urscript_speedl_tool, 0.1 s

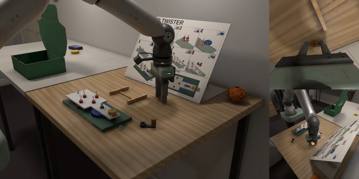R 92 368 822, 0 100 0, -27 0 96, 44. Camera 383, -1 38 93, 100 2 0

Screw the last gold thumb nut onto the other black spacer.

speedl(in_tool([0.001, 0.000, 0.006, 0.00, 0.00, 0.00]), a=5)
rq_move(247)
